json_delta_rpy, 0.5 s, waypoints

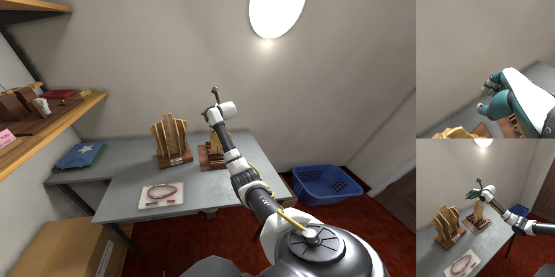R 698 -436 326, 75 40 -52, 43 -90 -7, 26, tips 15 27 125, 21 67 125, 4 68 125, -13 68 121, -27 70 109. Base. Head -33 36. Camera 80 -52 696, 66 -44 -61, -54 -84 1

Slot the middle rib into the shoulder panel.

{"arm": {"position": {"x": -20.5, "y": -82.0, "z": -3.5}, "rotation": {"roll": -0.2, "pitch": -0.7, "yaw": 8.9}, "grip": 0.33, "thumb": {"thumb_x": 0.9, "thumb_y": -3.5, "thumb_z": 0.0}, "index": {"index_x": 0.0, "index_y": 1.6, "index_z": 0.0}, "middle": {"middle_x": 0.0, "middle_y": 2.2, "middle_z": 0.0}, "ring": {"ring_x": 0.0, "ring_y": 1.5, "ring_z": 0.0}, "little": {"little_x": 0.0, "little_y": 2.2, "little_z": 0.0}}, "base": {"forward": 0.1, "left": 0.1, "turn_left": 0.0}}
